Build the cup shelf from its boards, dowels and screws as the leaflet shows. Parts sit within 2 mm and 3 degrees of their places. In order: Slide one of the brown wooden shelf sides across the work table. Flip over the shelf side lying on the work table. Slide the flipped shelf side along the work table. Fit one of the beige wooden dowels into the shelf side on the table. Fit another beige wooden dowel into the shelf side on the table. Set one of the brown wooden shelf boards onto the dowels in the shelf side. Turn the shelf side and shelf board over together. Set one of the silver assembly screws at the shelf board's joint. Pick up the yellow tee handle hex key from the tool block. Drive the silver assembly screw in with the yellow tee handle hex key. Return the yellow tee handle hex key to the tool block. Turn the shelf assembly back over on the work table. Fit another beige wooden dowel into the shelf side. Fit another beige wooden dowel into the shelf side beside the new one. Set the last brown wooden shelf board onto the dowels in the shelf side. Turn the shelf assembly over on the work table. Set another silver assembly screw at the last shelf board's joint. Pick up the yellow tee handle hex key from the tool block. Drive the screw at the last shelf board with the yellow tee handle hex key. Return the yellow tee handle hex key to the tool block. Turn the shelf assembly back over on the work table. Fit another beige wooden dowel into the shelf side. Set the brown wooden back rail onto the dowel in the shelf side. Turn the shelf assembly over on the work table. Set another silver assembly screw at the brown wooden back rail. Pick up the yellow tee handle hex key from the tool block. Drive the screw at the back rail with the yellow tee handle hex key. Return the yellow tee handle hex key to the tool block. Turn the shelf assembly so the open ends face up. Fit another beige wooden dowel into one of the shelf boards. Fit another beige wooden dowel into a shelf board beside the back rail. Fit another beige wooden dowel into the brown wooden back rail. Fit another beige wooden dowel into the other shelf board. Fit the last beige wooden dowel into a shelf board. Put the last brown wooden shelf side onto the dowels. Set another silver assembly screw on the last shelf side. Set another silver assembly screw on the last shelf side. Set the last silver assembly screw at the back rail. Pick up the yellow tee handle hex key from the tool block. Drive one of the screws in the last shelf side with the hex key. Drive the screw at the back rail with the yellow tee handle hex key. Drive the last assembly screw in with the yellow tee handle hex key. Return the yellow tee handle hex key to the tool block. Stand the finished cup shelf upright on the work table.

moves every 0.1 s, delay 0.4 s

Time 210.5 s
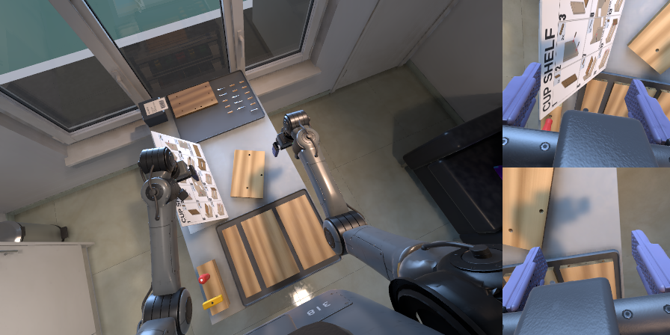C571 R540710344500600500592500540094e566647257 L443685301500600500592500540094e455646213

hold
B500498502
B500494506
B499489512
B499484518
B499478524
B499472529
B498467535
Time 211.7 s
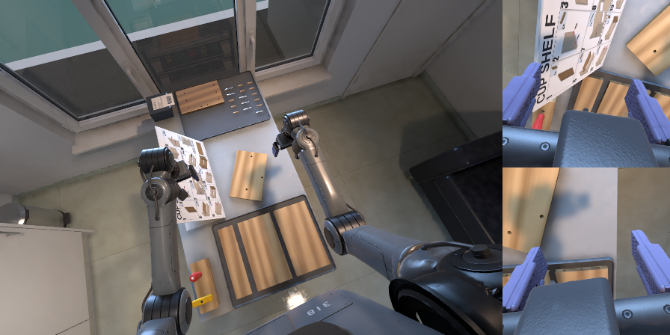C571 R536709344500600500591500542094e562647256 L439685299500600500591500542094e452645211

B499446558
B499443562
B499439566
B499436569
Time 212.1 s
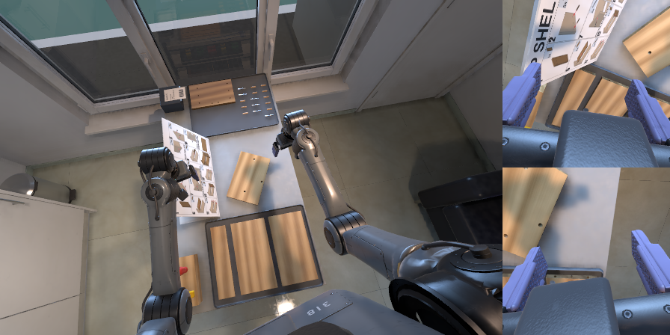C571 R534713344500600500590500543094e561651256 L438689299500600500591500543094e450649211

B499434571
B499432573
B500430575
B500429576
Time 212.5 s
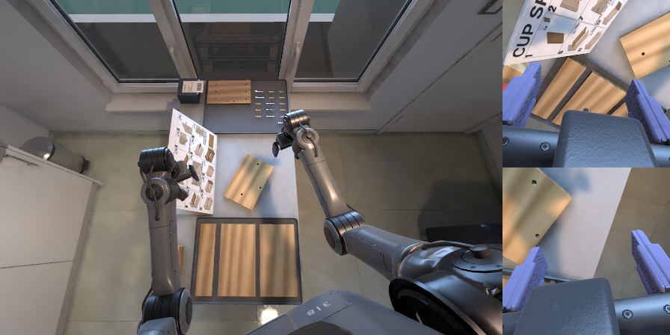C571 R536711345500600500590500543094e562648256 L440687299500600500590500543094e452647212

B500428577
B500428577
B500428577
B499429577
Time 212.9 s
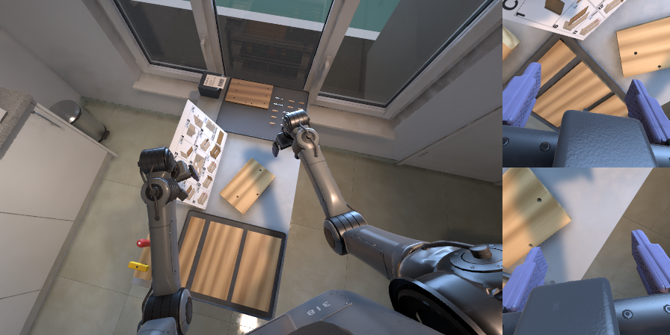C571 R537711344500600500590500543094e563649256 L441687298500600500590500543094e453647210

B499430576
B500431574
B500433572
B499435570
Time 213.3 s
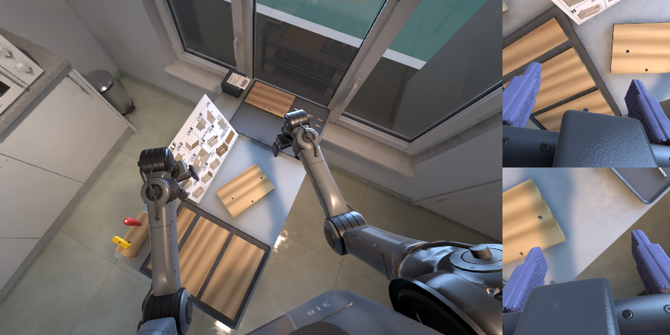C571 R536708345500600500590500543094e561646257 L440684300500600500591500543094e451645212

B499437567
B499440564
B499444560
B499448557
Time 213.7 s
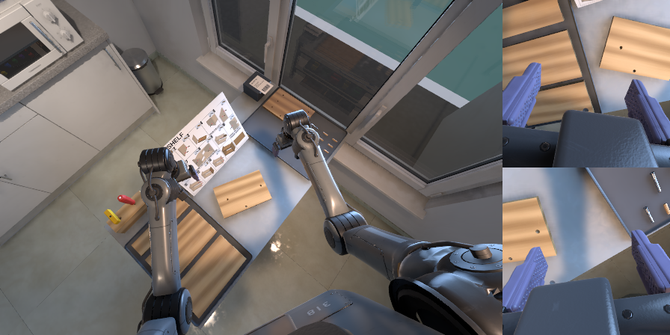C571 R536709341500600500591500542094e561647252 L439685296500600501591499542094e450646208

B498452552
B498456548
B499460543
B499465538
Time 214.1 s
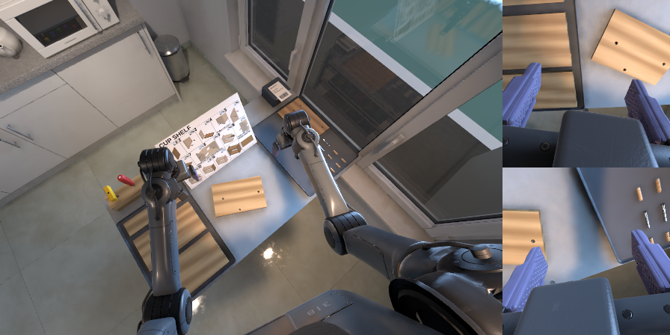C570 R536707343500600500591500542094e561645255 L440683298500600500591500542094e451644210

B498470532
B498475526
B499480521
B499486516
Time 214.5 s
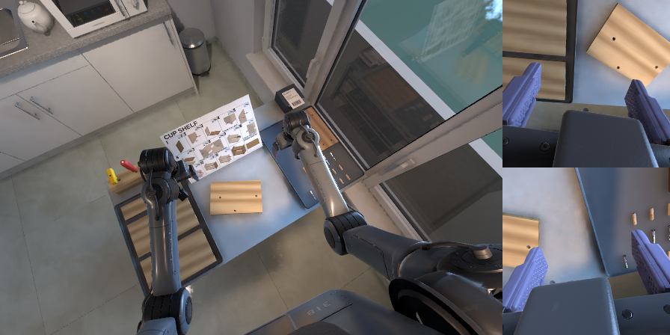C571 R536712343500600500591500541094e561650255 L439688298500600500591500541094e451649210

B500492510
hold
hold
hold
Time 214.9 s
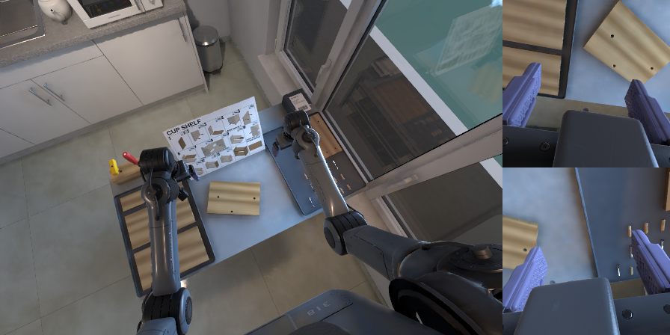C571 R538707342500600500591500542094e564645255 L442683297500600500591500541094e454644209

hold
hold
hold
R500503500e500503500 L500503500e500503500
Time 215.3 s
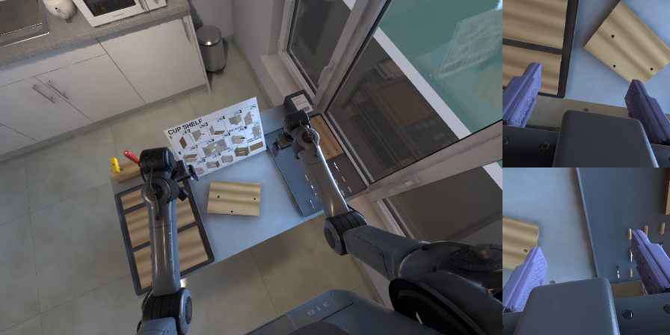C571 R533706342500600500592500540094e558644255 L436682299500600500592500540094e448643211

R500509500e500509500 L500509500e500509500
R500515500e500516500 L500515500e500516500
R500520500e500520500 L500520500e500520500
R500525500e500521500 L500525500e500521499
R500526500e500520501 L500526500e500521499
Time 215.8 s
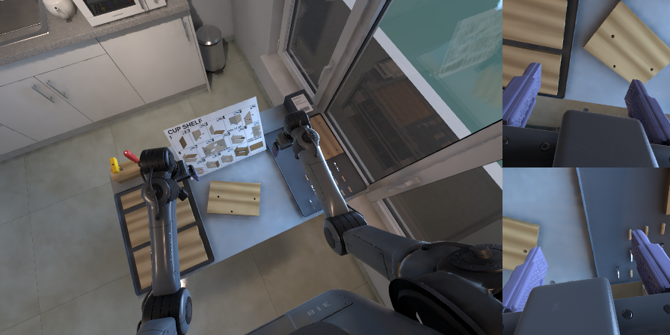C571 R533707342500600500592500540094e558644255 L436683300500600500592500540094e448643211

R500522500e500520500 L500523500e500520499
R500520500e500520500 L500520500e500520500
R500520500e500520500 L500519500e500520500
R500520500e500520500 L500520500e500520500
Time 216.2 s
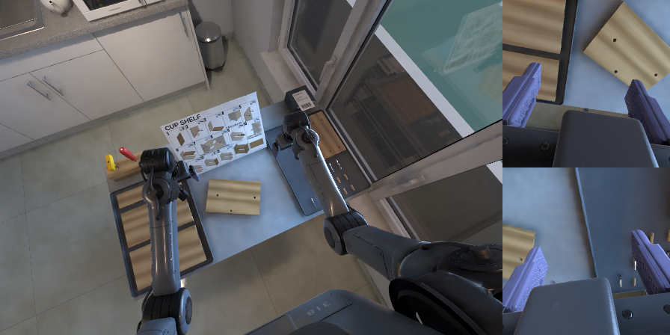C571 R538713343500600500591500541094e565649257 L442689299500600500591500541094e455647210

R500518500e500520500 L500518500e500520500
R500520500e500520500 L500519500e500520500
R500521499e500520500 L500520500e500520500
R500519500e500520500 L500519500e500520500
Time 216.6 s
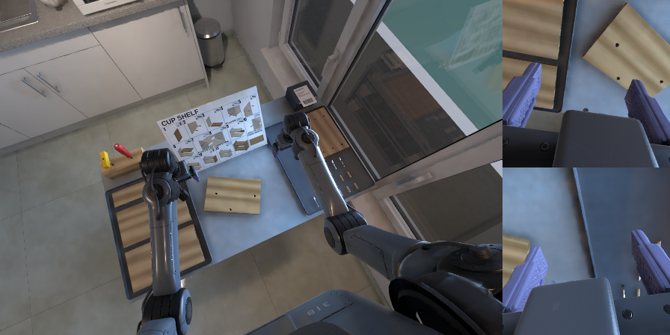C570 R533713345500600500591500541094e560648259 L437689301500600500591500541094e450647213

R500519500e500520500 L500520500e500520500
R500519500e500520500 L500520500e500520500
R500519500e500520500 L500519500e500520500
R500517500e500520500 L500516500e500520501
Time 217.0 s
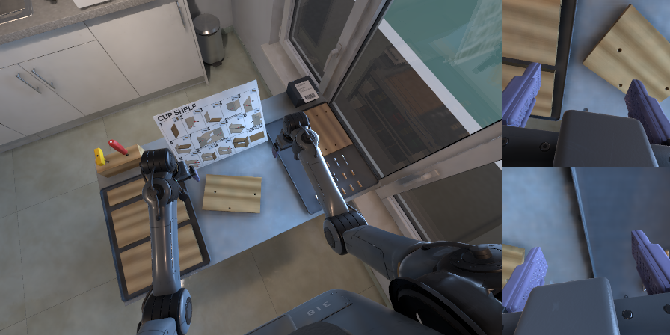C571 R537713342500600500591500541094e563648255 L440689298500600500591500541094e453647210

R500511500e500518499 L500511500e500517501
R500505500 L500505500
hold
hold
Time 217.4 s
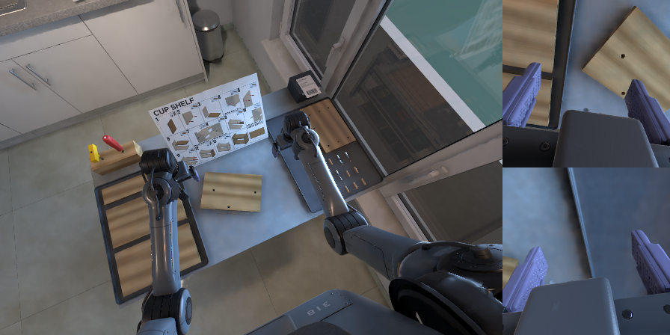C571 R536711342500600500591500541094e562646256 L439686298500600500591500541094e452645210

hold
hold
R501500498501499500500 L502501500
R502499495502497500500 L504502500
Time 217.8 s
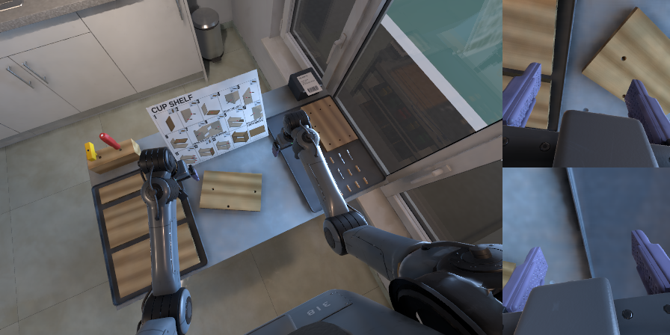C571 R541710345500600500591500541094e567648258 L444686301500600500591500540094e457647213

R503498491504495501500 L509504499
R504498487505493501500 L513506499
R506498482507490502500 L517508499
R507496479509488502500 L519509499
R507495476510487502500 L522510499
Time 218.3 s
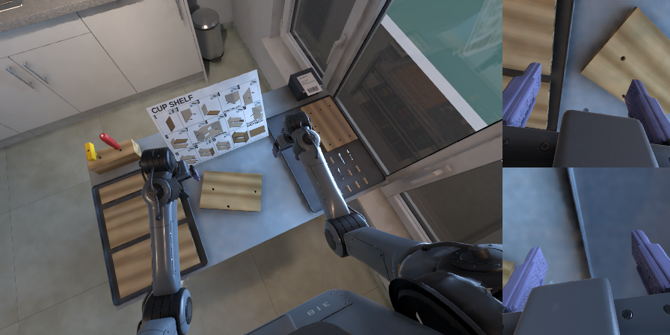C571 R541710344500600501590499543094e568649256 L445687301500600500591500540094e457647213

R506495475511487502500 L524511499
R507496476510487502500 L524511499
R507496477509487502500 L523510499
R506495477510487502500 L523510500
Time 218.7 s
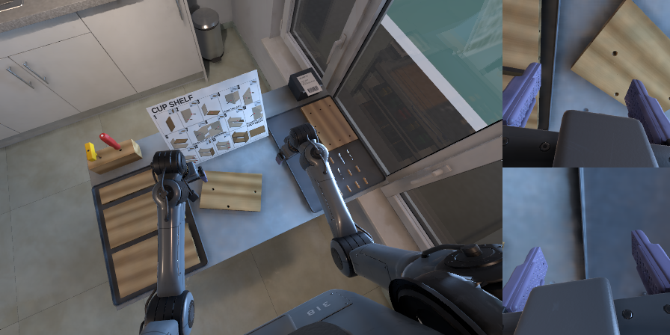C571 R544709336497599512583496555094e572651243 L452690301500600500591500541094e458648212

R506495476510487502500 L523510499
R507496477510488502500 L522510498
R506496478510488503500 L520509499
R506495478510487503500e504488467 L518510500
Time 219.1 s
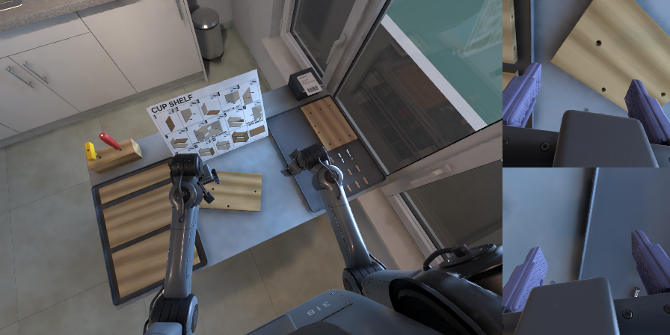C571 R547706326490596526571489570094e577651225 L462695301500600500591500541094e460648211

R505494476510486502500 L516511500
R506494475510486502500 L514513501
R506494474510487502500 L511515502
R506495475510488502500 L508515502
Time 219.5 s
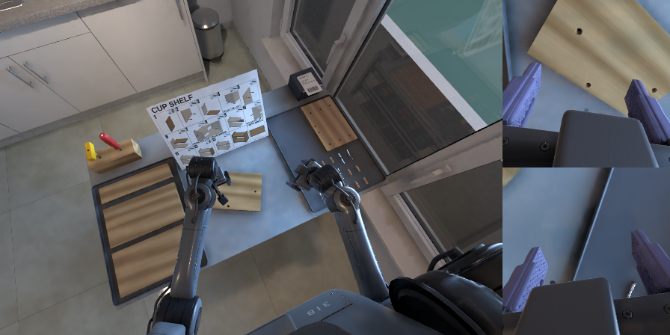C571 R550704315480590538557479580094e581646208 L472699300500600500591500540094e463648210

R505496476510488502460 L506515502
R503498475511488502460e511479475 L507515503
R501501472512488502460 L508515504
R499503470513488502500 L506515503
